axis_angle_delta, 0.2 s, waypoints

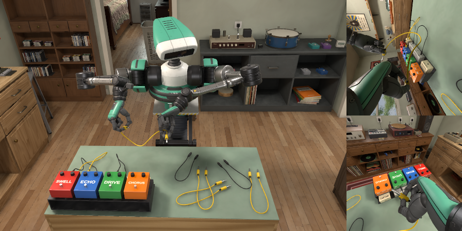R 511 -207 265, 21 44 -87, 73 -67 -16, 3, tips 18 33 106, 19 56 108, 7 45 63, -10 43 56, -22 42 51. L 491 -23 222, 80 5 -60, -7 100 0, 2, tips 15 -35 124, 16 -58 125, 6 -45 63, -10 -42 56, -22 -42 51. Base. Camera 1558 78 992, -85 -5 -53, -4 100 -3

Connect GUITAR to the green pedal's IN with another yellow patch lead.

right position: 0.7 -6.9 -5.9; rotation: -0.19 0.66 -0.73 34.0; gripper: 0.0; thumb: 0.0 0.6 -0.4; index: 0.1 -0.9 -0.5; middle: 0.0 -0.1 0.1; ring: 0.0 0.0 0.0; little: 0.0 0.0 0.0
left position: 0.4 -9.9 -12.9; rotation: -0.03 0.19 -0.98 4.6; gripper: 0.1; thumb: 0.1 -1.4 -0.4; index: 0.2 1.3 -0.5; middle: 0.0 0.0 0.0; ring: 0.0 0.0 0.0; little: 0.1 0.1 0.1
base: -0.1 0.0 0.0
